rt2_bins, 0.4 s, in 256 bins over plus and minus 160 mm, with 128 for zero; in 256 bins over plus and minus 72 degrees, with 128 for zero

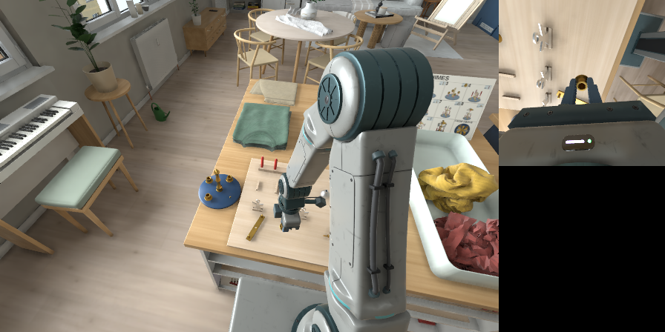R 372 106 89, 0 0 -100, -97 -24 0, 20. Base. Head 10 48. Camera 0 163 783, 66 12 -74, 17 -99 0

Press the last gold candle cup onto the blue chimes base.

0 159 181 143 128 128 106 255 128 128 128 128 128
